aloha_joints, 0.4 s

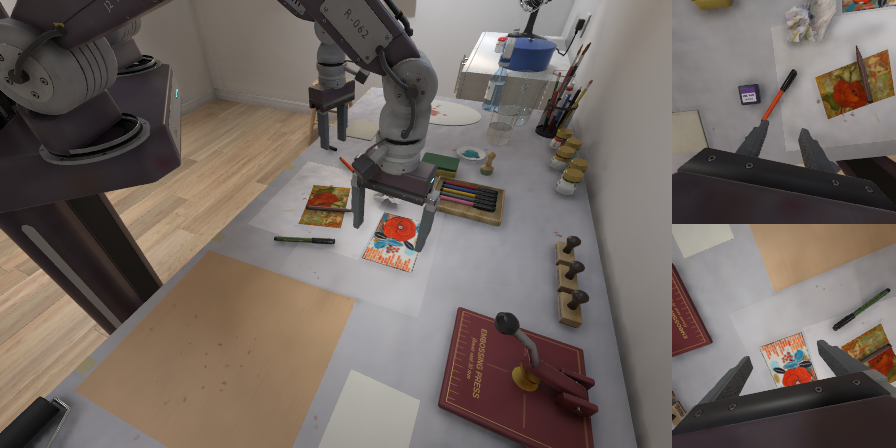R joints 24 56 80 0 45 -63, 478 -371 86, 0 0 -100, -63 77 0, 110. L joints -24 61 68 1 51 -41, 502 -8 87, -1 -1 -100, -90 -44 1, 52. Torso joints 655. Camera 257 -728 482, 24 70 -68, 94 -34 -2
[-0.411, 1.061, 1.194, 0.010, 0.888, -0.716, 0.47, 0.414, 0.975, 1.390, 0.002, 0.779, -1.100, 1.00, 0.655]

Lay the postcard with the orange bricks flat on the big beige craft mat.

[-0.362, 1.189, 1.020, 0.002, 0.933, -1.052, 0.42, 0.376, 1.091, 1.294, -0.004, 0.752, -1.183, 1.00, 0.655]
